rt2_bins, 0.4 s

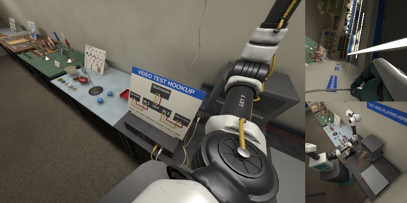R 383 -561 736, 92 -26 -29, 36 87 34, 0, tips 13 42 124, 17 52 126, 6 45 65, -10 42 58, -22 41 53. Base. Head -38 45. Camera 66 -57 669, 54 -43 -73, -62 -79 1

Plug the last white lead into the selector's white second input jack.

0 128 128 128 128 128 128 255 128 128 128 128 128 128 128 128 128 128 128 128 128 128 128 128 128 128 128 128
